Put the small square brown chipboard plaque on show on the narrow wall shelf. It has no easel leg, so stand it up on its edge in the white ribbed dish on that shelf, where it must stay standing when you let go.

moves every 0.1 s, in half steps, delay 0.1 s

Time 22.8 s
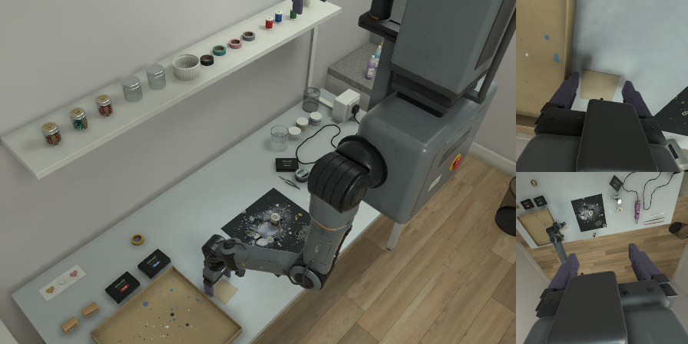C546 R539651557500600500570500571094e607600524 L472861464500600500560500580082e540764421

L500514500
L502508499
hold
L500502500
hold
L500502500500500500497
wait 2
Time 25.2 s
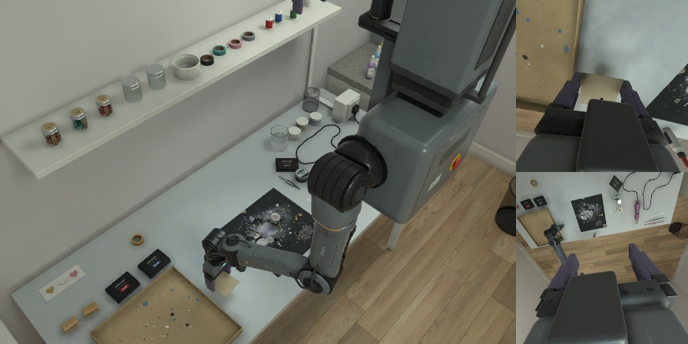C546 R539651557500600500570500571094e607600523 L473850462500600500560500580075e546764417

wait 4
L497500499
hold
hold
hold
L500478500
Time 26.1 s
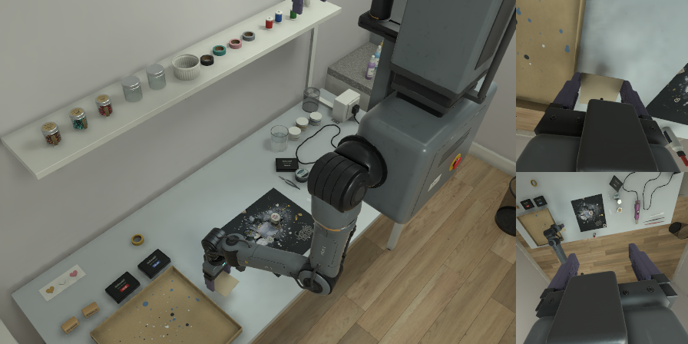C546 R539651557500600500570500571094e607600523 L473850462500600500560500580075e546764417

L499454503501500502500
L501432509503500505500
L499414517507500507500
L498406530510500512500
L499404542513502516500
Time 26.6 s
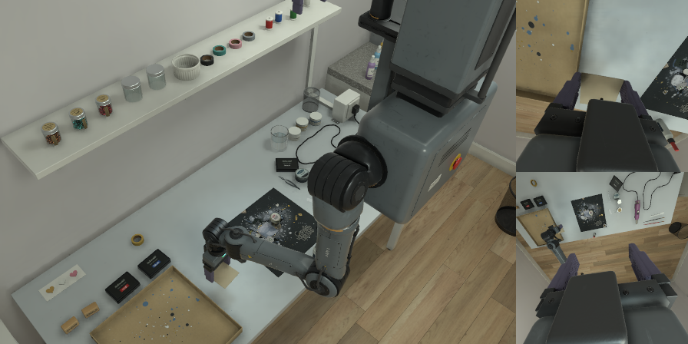C546 R539651557500600500570500571094e607600524 L473835464496600503560500580075e551764416

L500406555517502518500
L498412566519502521500
L499418575520504523500
L499422579521504525500
L498424585524502525500
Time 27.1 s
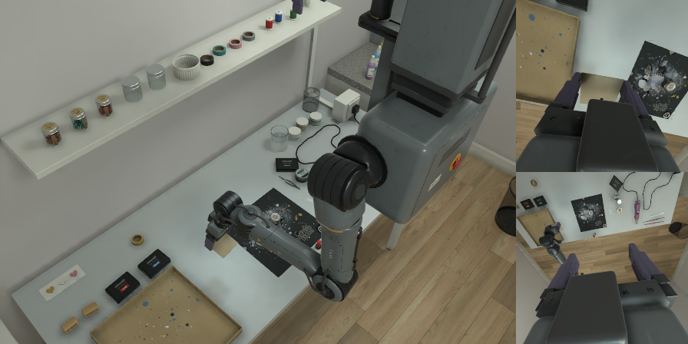C546 R539651557500600500570500571094e607600524 L472810480478596518561499579075e554764412

L497426586524502525500
L499426587525504527500
L501426585525504527500
L502426583525504527500
L500424584525504527500
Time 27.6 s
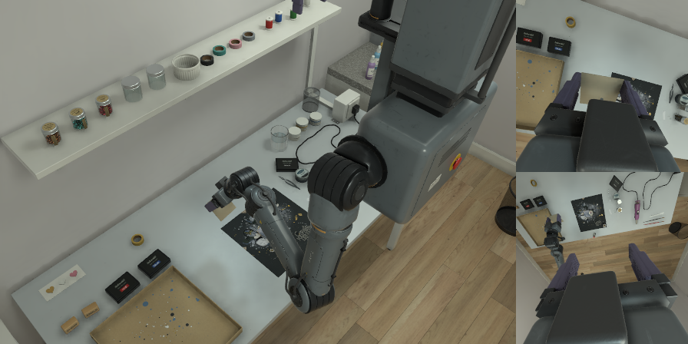C546 R539651557500600500570500571094e607600523 L472789503456581539564498577075e535762403

L502426583525504527500
L503426582525502527500e416478548
L502424580523502528500
L502420580523504528500
L502414575524504525500
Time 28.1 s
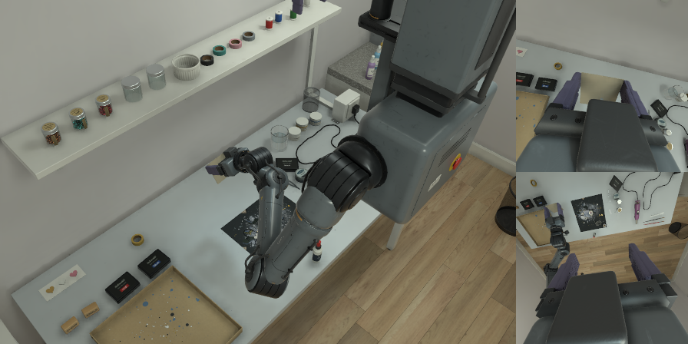C546 R539651557500600500570500571094e607600523 L472768526439556556567498575075e509756411

L505410569523502523500
L503406563521502525500
L502400554520502523500
L499396542519502521500e485486550
L500394533518502520500e482482545
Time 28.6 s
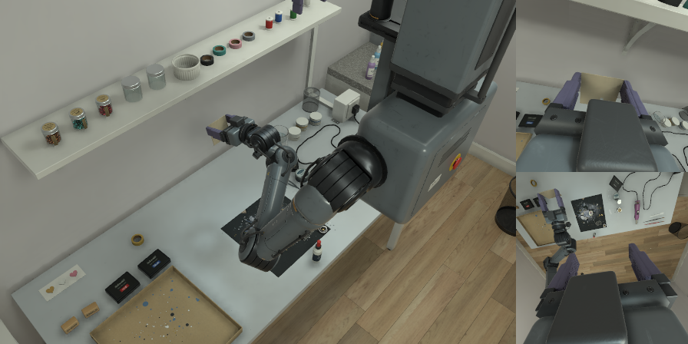C546 R539651557500600500570500571094e607600523 L472743544431528566569499573075e506754429

L498390523514502517500e485480543
L500390514510502512500e485480543
L498392508507500507500e487476549
L496396505e488472558
L485400514e485464565
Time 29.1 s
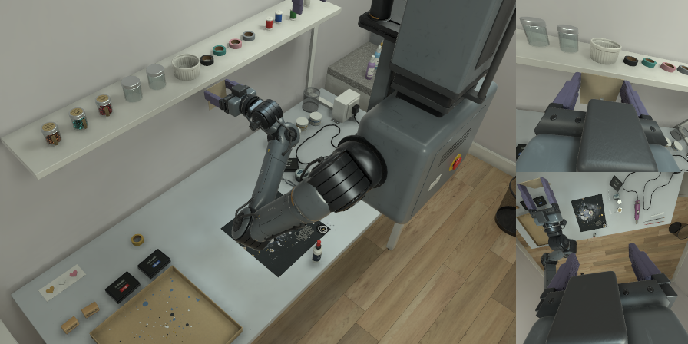C546 R539651557500600500570500571094e607600524 L472713550429510570570500571075e501748442

L474406526e482458564
L460428541
L451456549
L456480543
L469494533
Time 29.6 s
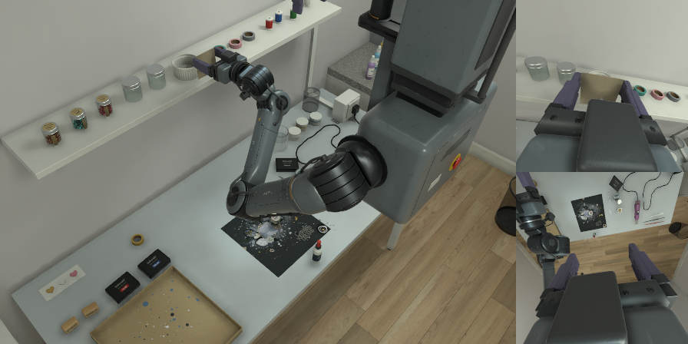C546 R539651557500600500570500571094e607600524 L463691559429510569570500572075e498739457

L484500515
hold
L500502500
hold
L499502503
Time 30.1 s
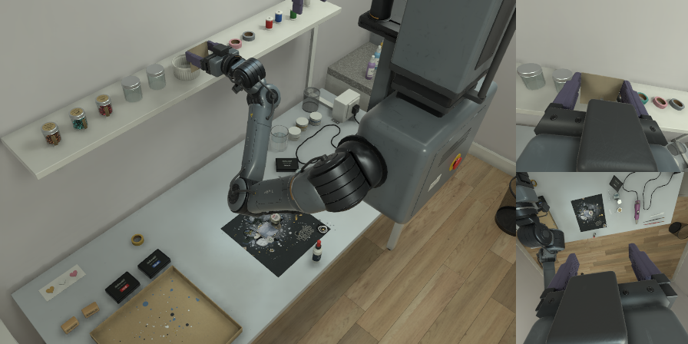C546 R539651557500600500570500571094e607600524 L459690563429510569570500572075e498738459

L490500511500502500500
L479498523
L466496536
L461494542499500498500
L459496544
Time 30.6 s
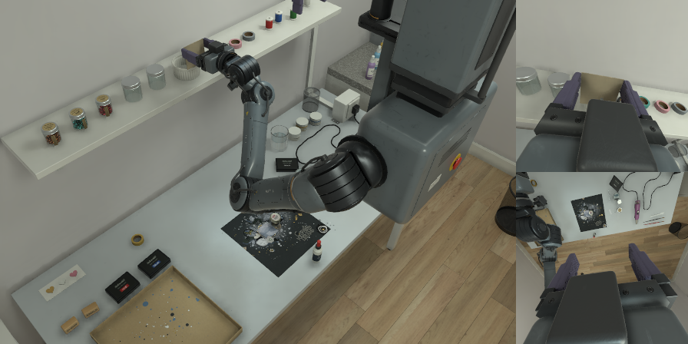C546 R539651557500600500570500571094e607600524 L455690568429510570570500571075e500737461

L463500541
L474510529
L485520517
L493526507
L497526502
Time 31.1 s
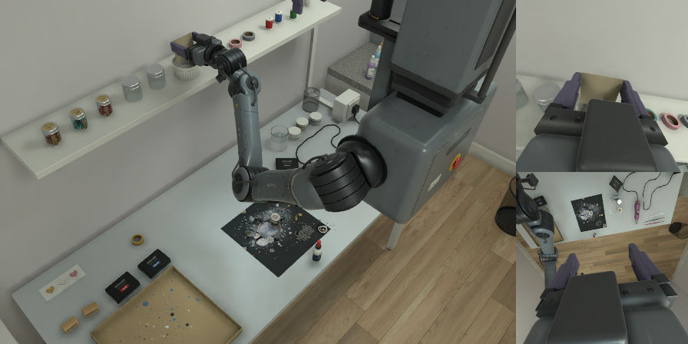C546 R539651557500600500570500571094e607600524 L446691577429511570570500571075e501734467

L498524501
L498524501
L498524501
L498526501
L498526501
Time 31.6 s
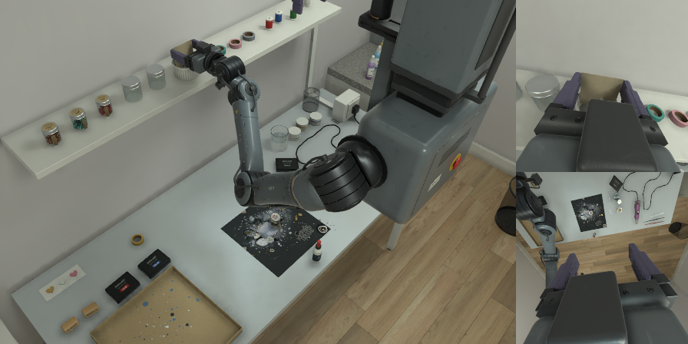C546 R539651557500600500570500571094e607600524 L445698578429511570570500571075e503737465

L498522501
L497514502495500496500
L496504505493500493500
L498500504494500494500
hold
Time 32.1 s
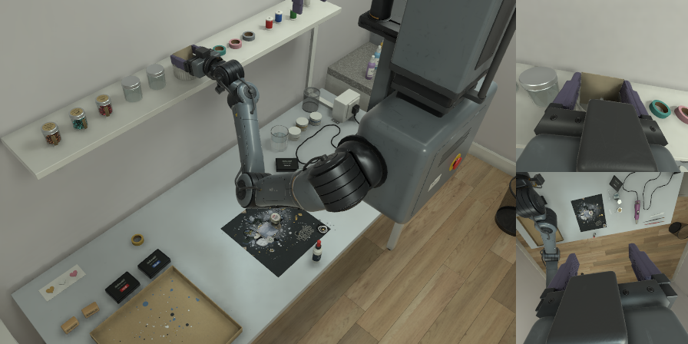C546 R539651557500600500570500571094e607600524 L445703578430515569570500571075e503737465

L500500500
hold
L500500500500500500519
hold
hold
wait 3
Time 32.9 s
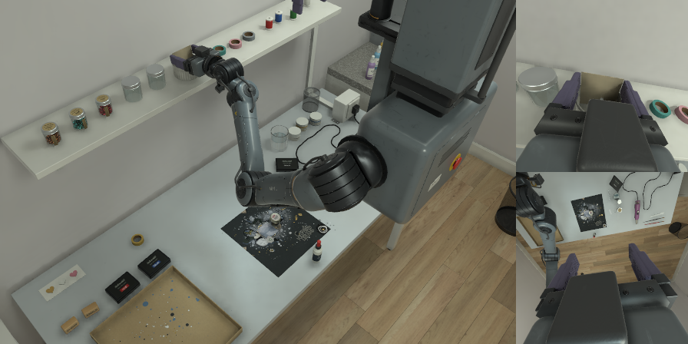C546 R539651557500600500570500571094e607600524 L444703578430516569570500571083e503737466

L503500498
L513498487
L526494474
L542492455
L555490442e488518463
